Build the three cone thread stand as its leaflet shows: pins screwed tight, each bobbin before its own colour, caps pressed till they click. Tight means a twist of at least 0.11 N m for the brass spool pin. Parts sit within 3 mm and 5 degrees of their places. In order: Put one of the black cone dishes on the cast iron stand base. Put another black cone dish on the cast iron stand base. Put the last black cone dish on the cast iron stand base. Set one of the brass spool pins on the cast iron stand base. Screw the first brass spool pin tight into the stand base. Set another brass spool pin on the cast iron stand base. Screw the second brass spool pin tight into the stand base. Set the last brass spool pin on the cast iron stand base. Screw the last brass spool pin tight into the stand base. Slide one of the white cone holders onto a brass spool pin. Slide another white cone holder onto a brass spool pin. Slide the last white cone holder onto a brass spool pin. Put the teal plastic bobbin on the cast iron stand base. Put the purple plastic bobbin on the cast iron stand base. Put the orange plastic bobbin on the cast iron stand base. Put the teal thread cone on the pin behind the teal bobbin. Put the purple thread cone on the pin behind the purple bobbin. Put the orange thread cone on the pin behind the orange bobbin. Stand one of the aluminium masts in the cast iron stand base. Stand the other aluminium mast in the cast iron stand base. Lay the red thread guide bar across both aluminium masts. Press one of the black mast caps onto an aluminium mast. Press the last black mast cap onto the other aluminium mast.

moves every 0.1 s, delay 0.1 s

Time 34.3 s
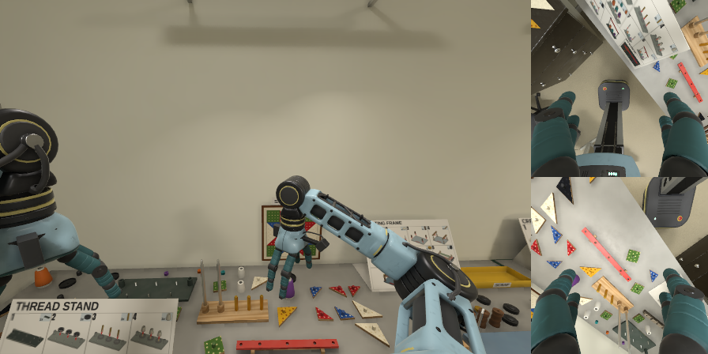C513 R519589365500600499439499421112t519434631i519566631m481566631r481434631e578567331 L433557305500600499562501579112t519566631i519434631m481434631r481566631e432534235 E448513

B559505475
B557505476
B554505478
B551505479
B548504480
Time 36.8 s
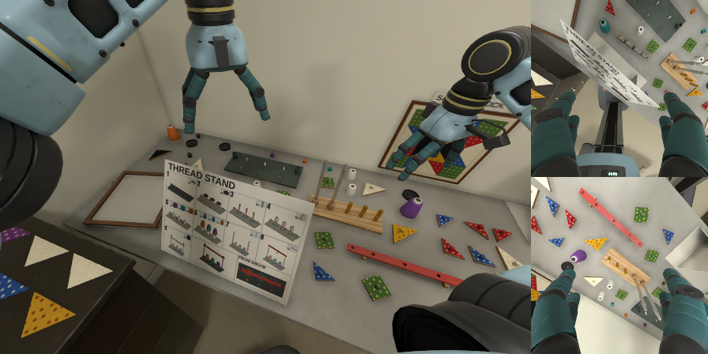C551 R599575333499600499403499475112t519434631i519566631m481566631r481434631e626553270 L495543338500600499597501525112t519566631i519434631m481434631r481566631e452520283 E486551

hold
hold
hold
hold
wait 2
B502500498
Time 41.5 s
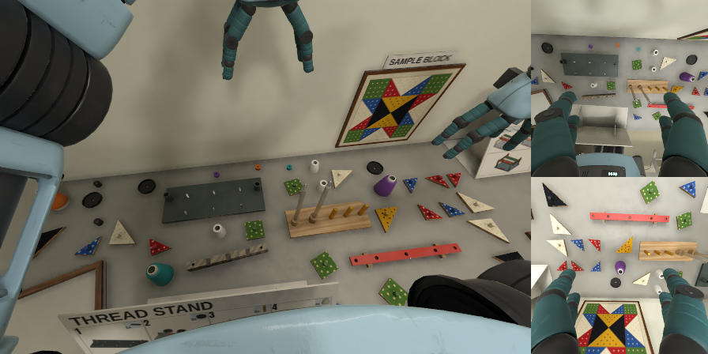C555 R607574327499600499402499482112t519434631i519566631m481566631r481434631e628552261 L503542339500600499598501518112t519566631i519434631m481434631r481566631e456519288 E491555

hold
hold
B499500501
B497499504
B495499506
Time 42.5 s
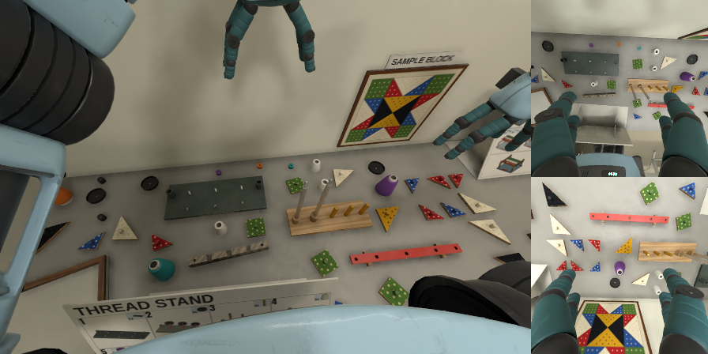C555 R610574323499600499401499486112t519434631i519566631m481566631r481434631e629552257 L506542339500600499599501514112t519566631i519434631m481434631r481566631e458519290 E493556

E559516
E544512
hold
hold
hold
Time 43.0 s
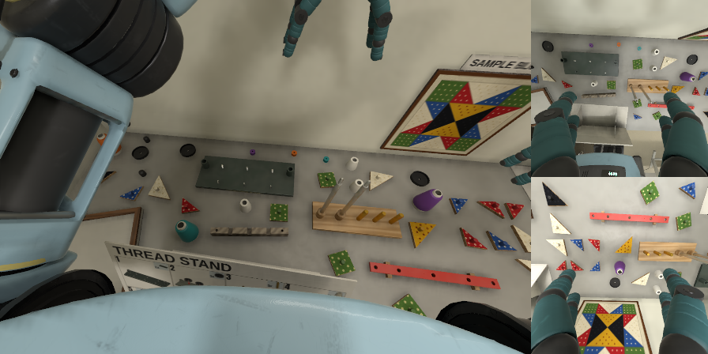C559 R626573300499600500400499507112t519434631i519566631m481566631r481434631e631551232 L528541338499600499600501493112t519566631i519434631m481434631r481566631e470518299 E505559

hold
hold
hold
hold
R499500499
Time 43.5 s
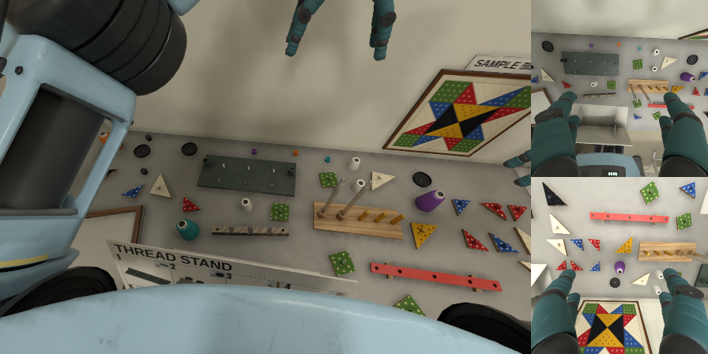C559 R626573300499600500400499507112t519434631i519566631m481566631r481434631e631551231 L529541337499600499600501493112t519566631i519434631m481434631r481566631e470518299 E505559

R500502500500500501500
R502506502500500502500
R504510503501501503500
R506515505501501504500e499507501
R508520507501501505500e499511503
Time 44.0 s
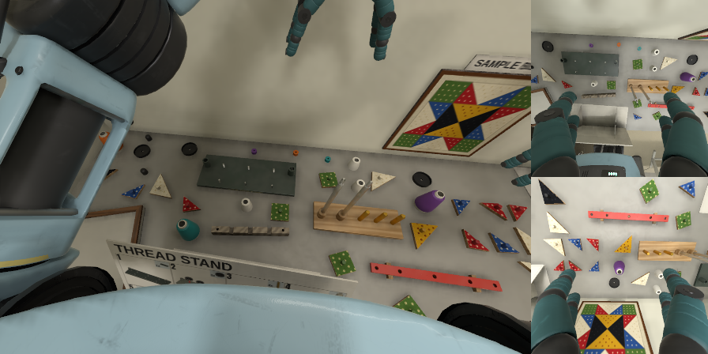C559 R628576301496600500400496507112t519434631i519566631m481566631r481434631e631551231 L529541337499600499600501493112t519566631i519434631m481434631r481566631e471518299 E505559

R509525509502501506500e499514504
R509529511502500507500e499515505
R508534514502500507500e498516507
R506538516502499507500e498517510
R504542519502498507500e498517513
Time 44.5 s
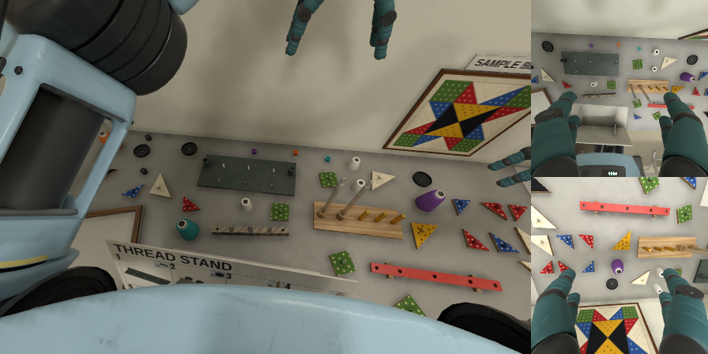C559 R631588306487599501401487508112t519434631i519566631m481566631r481434631e631557233 L529541337499600499600501493112t519566631i519434631m481434631r481566631e470518299 E505559

R501545522502497506500e498518516
R499546524502495505500e497517519
R497546526502494503500e496516522
R495544528502493502500e496514525
R494542529502492500500e495511527
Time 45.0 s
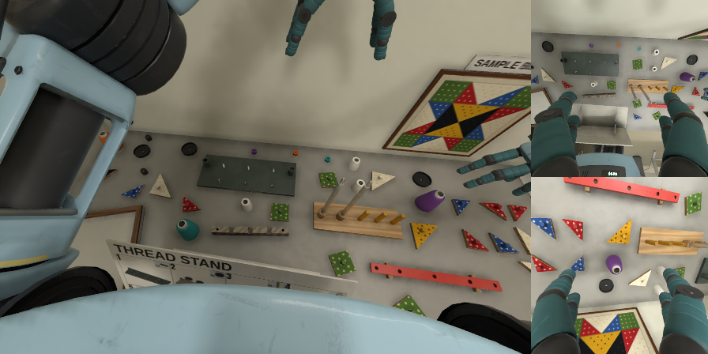C559 R631605315479598501402479501112t519434631i519566631m481566631r481434631e629563240 L529541337499600499600501493112t519566631i519434631m481434631r481566631e470518299 E505559

R494538530502491498500e495507529
R496534529501490495500e495502529
R498529527501490493500e496499528
R501523525501490492500e496496526
R504518522502491491500e496494524
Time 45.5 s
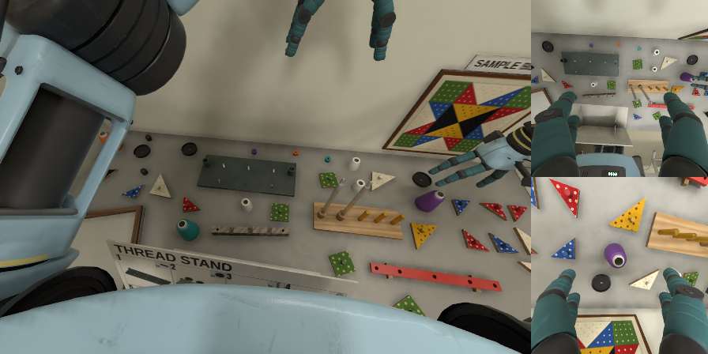C559 R630619326484599499402484489112t519434631i519566631m481566631r481434631e627564251 L529541337499600499600501493112t519566631i519434631m481434631r481566631e471518299 E505559

R507513520501491491500e495492522
R509509517501492490500e496491519
R509505514501493491500e497492517
R509502511501495492500e497493513
R508500507501496493500e498494510
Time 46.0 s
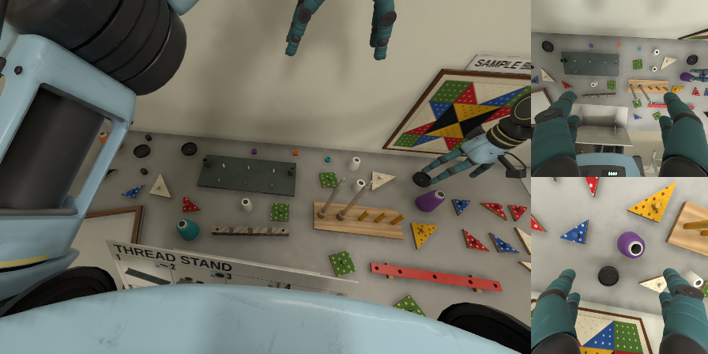C559 R633623333495600499403495478112t519434631i519566631m481566631r481434631e626561258 L529541337499600499600501493112t519566631i519434631m481434631r481566631e471518299 E505559

R506499504e498496507
R503499502e499498505
hold
hold
hold
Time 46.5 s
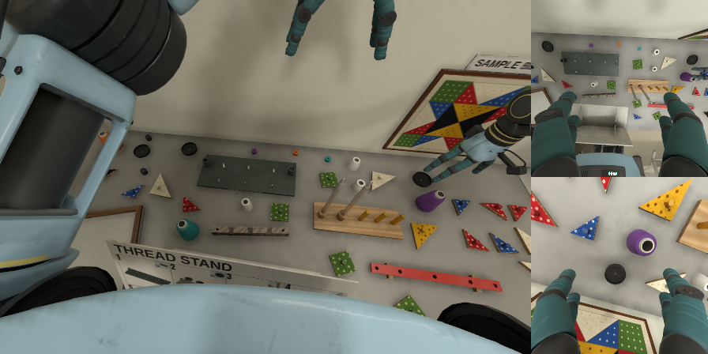C559 R635623335499600499403499476112t519434631i519566631m481566631r481434631e626560259 L529541337499600499600501493112t519566631i519434631m481434631r481566631e471518299 E505559

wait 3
R498499498
R498498498
hold
R498498498
hold
hold
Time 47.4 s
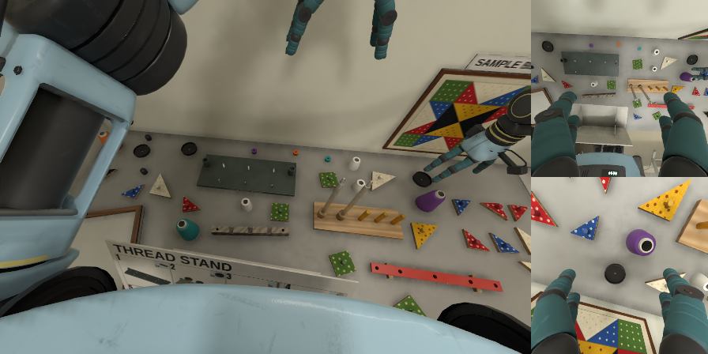C559 R635623334499600499403499476112t519434631i519566631m481566631r481434631e626560259 L529540337499600499600501493112t519566631i519434631m481434631r481566631e471518299 E505559

hold
L494503499500497500500
L489506501500494500500t500499501i500502501m500502501r500498501e486501507
L481511502500489500500t500499500i500501500m500501500r500499500e474501512
L474515504500484500500i500501500m500501500r500499500e465500513
L468520505500480500500t500496501i500506502m500506502r500494502e459498512
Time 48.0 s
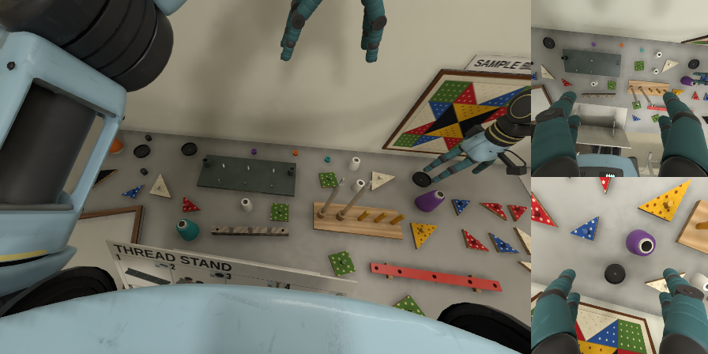C559 R635623334499600499403499476112t519434631i519566631m481566631r481434631e626560259 L525544338499600500600501502112t519565631i519435631m481435631r481565631e464519302 E505559

L465522505500478500500t500498500i500501500m500501500r500499500e457497508
L463524505500476500500t500496501i500506502m500506502r500493502e457499507
L463524505499476500500t500500499i500500499m500500499r500500499e459503506
L463524505499475500500t500497501i500506502m500506502r500494502
L463525506499475500500t500500499i500499498m500499498r500502498
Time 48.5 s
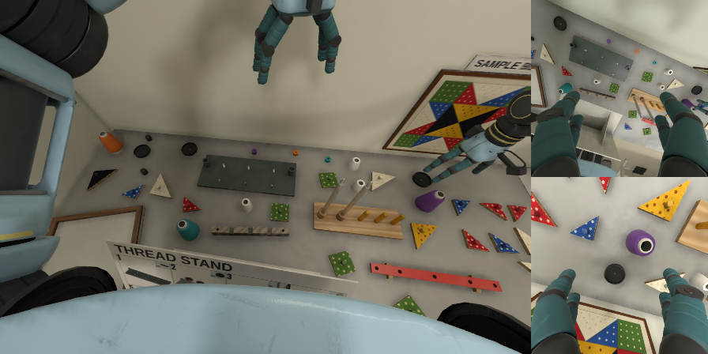C559 R635623334499600499403499476112t519434631i519566631m481566631r481434631e626560259 L512553340500600500594500533106t519562632i519440632m481440632r481560632e447518305 E505559

L462524506500475500500t500496501i500504501m500504501r500496501
L462524506500475500500t500501499i500498498m500498498r500502498
L462523505500476500500t500497501i500505501m500505501r500495501
L462523505500476500500t500502499i500497499m500497499r500503499
L463523505500476500500t500497501i500504501m500504501r500496501
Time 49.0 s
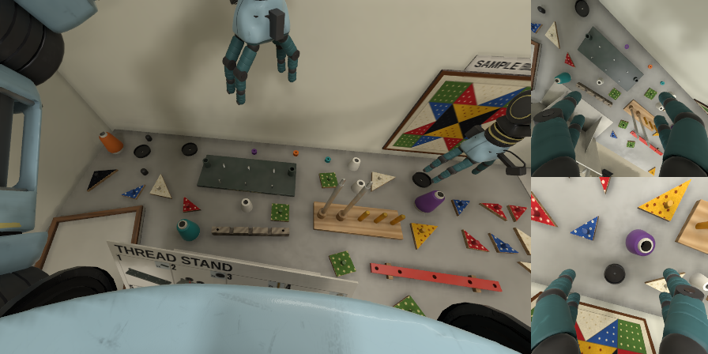C559 R635623334499600499403499476112t519434631i519566631m481566631r481434631e626560259 L498563343500600500579500562101t519559632i519442632m481442632r481558632e432522305 E505559

L463523506500475500500t500501499i500497499m500497499r500503499
L463525506499475500500t500496501i500506501m500506501r500494501
L463525508499475500500t500500499i500499499m500499499r500501499
L464525508499475500500t500496501i500507501m500507501r500493501
L464525509500476500500t500502499i500497499m500497499r500503499
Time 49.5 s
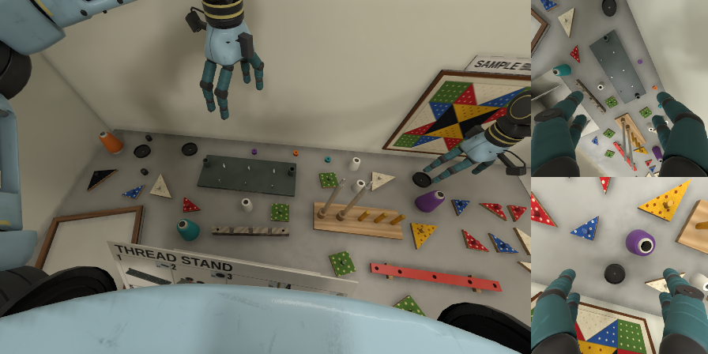C559 R635623334499600499403499476112t519434631i519566631m481566631r481434631e626560259 L484572346501600499554500584097t519557632i519444632m481444632r481556632e420527303 E505559

L465525508500476500500t500496501i500505501m500505501r500495501
L465526508500476501500t500502499i500496499m500496499r500504499
L466526508500475500500t500496501i500506501m500506501r500494501
L466527509500475501500t500500499i500499499m500499499r500501499
L467527509500475500500t500495501i500508501m500508501r500492501
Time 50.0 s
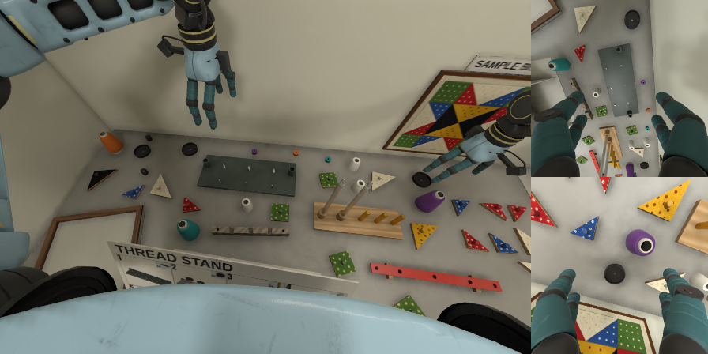C559 R635623334499600499403499476112t519434631i519566631m481566631r481434631e626560259 L471582349501600499523501597092t519555632i519447633m481447633r481553633e411531300 E505559

L468527509500475500500t500500499i500498498m500498498r500502498e485508493
L469527509501476500500t500495500i500507500m500507500r500493500
L470528509501476500500t500501499i500497499m500497499r500503499
L471529510501475500500t500496500i500506500m500506500r500494500
L471530510500475500500t500501499i500499499m500499499r500501499
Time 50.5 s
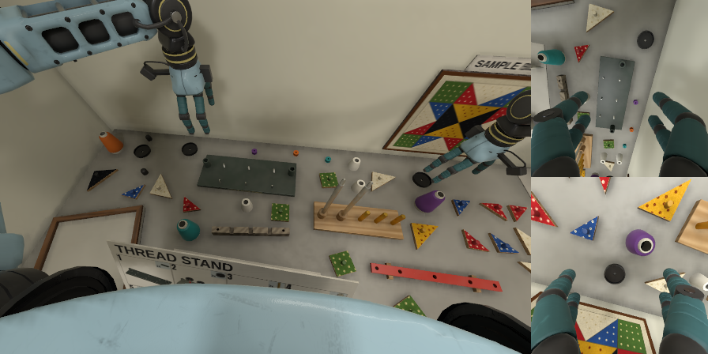C559 R635623334499600499403499476112t519434631i519566631m481566631r481434631e626560259 L459593353501600500490500600087t519552632i519450632m481450632r481550632e406535297 E505559

L471529511500475500500i500498499m500498499r500502499
L471529511500476500500t500501499i500497499m500497499r500503499
L471529512500476501500
L471530512500475501500t500498500i500502500m500502500r500498500
L472530512500475500500i500501500m500501500r500499500
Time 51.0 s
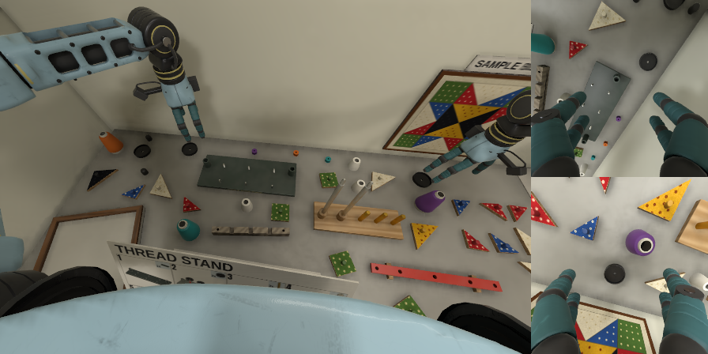C559 R635623334499600499403499476112t519434631i519566631m481566631r481434631e626560259 L448605358501600499458501591087t519552631i519449631m481449631r481551631e403540296 E505559

L472529513501475500500t500498500i500501500m500501500r500498500
L472530513501476500500i500501500m500501500
L472530512501476500500t500498500
L473530511501476500500i500502500m500502500r500498500
L474529511501477500500t500498500
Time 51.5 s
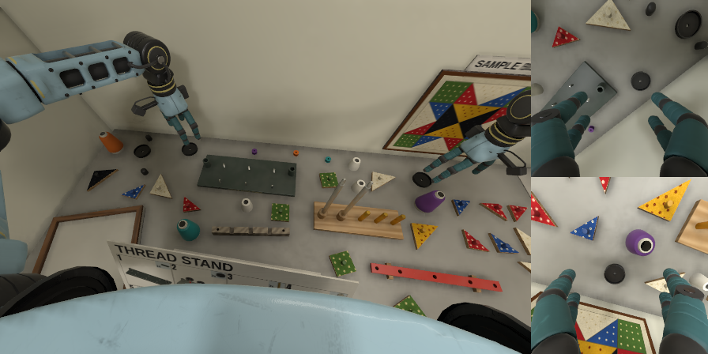C559 R635623334499600499403499476112t519434631i519566631m481566631r481434631e626560259 L438617363501600500431501572083t519549631i519450631m481450631r481549631e402545296 E505559

L477525510501479501500i500502500m500502500
L481522508501482501500t500498500r500498500
L485517506500486500500t500500501r500499500
L489512504500490500500
L493507502500494500500
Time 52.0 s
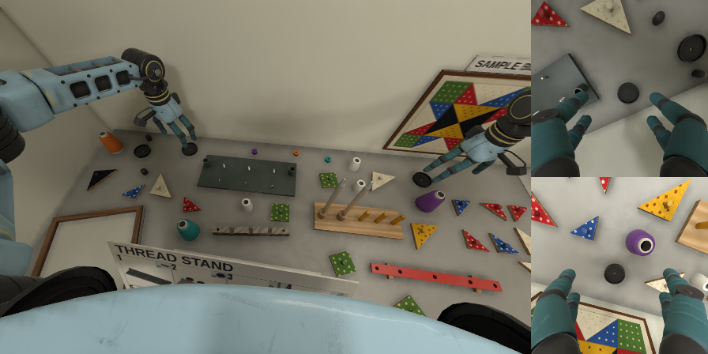C559 R635623334499600499403499476112t519434631i519566631m481566631r481434631e626560259 L431625366501600500416501554080t519548631i519452631m481452631r481548631e404549297 E505559

hold
L499501499
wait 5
L499499498
hold
hold
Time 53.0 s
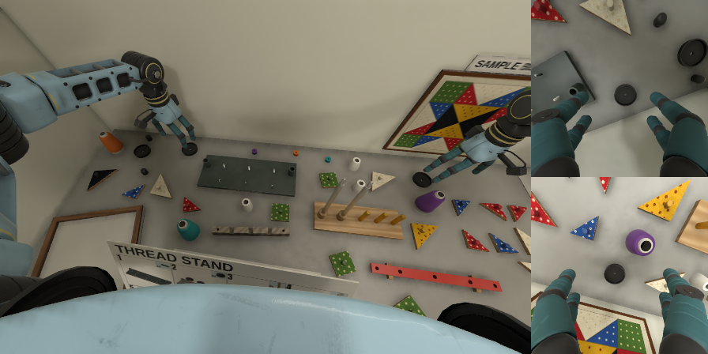C559 R635623334499600499403499476112t519434631i519566631m481566631r481434631e626560259 L430626367500600500415500552080t519548632i519452631m481452631r481548631e404549297 E505559

hold
R500504502t500502500i500498500m500498500r500501500 L500503501501498500500i500502500m500502500r500498500
R500509505t500506502i500491503m500491503r500509503 L500507504501497500500t500497500i500507501m500507501r500492501
R500516510t500504500i500496500m500496500r500504500 L500514509500494500500t500498499i500501500m500501500r500499500
R500522513t500509499i500491499m500491499r500509499 L500520513500492500500t500496500i500507500m500507500r500493500
R500527516t500509499i500492499m500492499r500508499 L500525515500490500500t500499500i500499500m500499500r500502500
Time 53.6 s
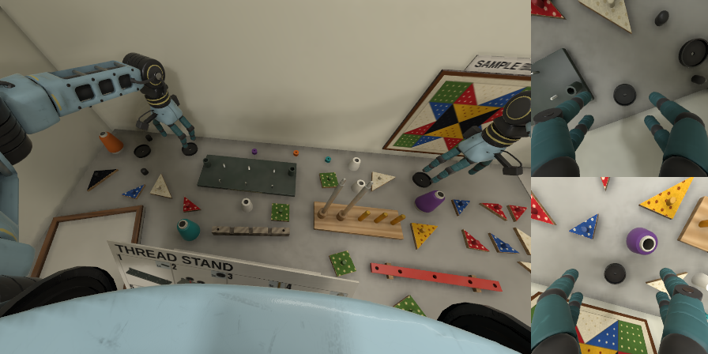C559 R636626337499600499403499476105t519439632i519560632m481560632r481440632e625562262 L430628368500600500413500549075t519546631i519455631m481455631r481544631e406551299 E505559

R500530516t500510499i500491499m500491499r500509499 L500528515501489500500t500499500i500501500m500501500r500499500
R500531515t500510500i500490500m500490500r500510500 L500530513501490500500i500498500m500498500r500502500
R500532513t500506501i500492501m500492501r500508501 L500530510501492500500i500499500m500499500
R500530509t500504500i500497500m500497500r500503500 L499528506
R500528505t500503499i500497499m500497499r500503499 L499524503
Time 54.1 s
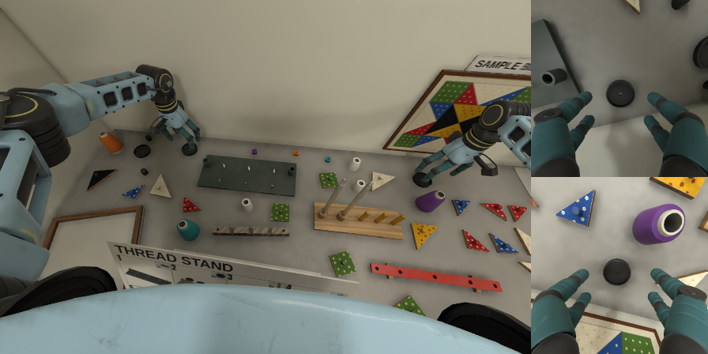C559 R636638342498600499403498476078t519453632i519547632m481547632r481453632e618568271 L430640374501600500407501537073t519544631i519456631m481456631r481544631e415558303 E505559

R500522501t500502499 L498519500
R500517499t500502500i500498500m500498500r500502500 L498514499
R499510499t500507500i500490500m500490500r500510500 L499508499
Rt500500501i500499500m500499500r500501500
Rt500498500
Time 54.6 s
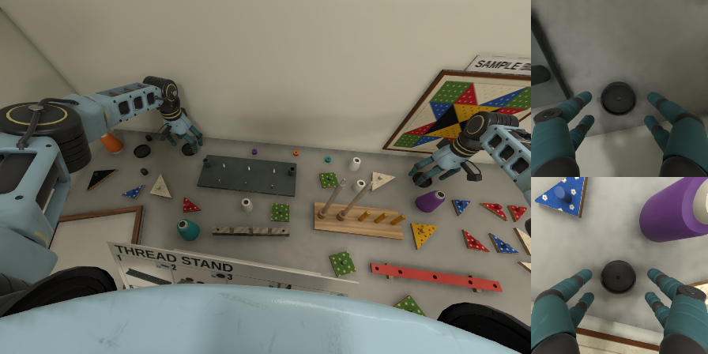C559 R636646343499600499403499476066t519459631i519541631m481541631r481459631e616570273 L429646375501600501407500536073t519544631i519456631m481456631r481544631e417562304 E505559

hold
hold
hold
R499500498t500501500i500498500m500498500r500502500 L499501497t500499500i500501500r500499500
R500502498i500499500m500499500r500501500 L499503497t500495500i500507500m500507500r500493500
R500505498t500506500i500492500m500492500r500508500 L499506496t500498500i500502500m500502500r500498500
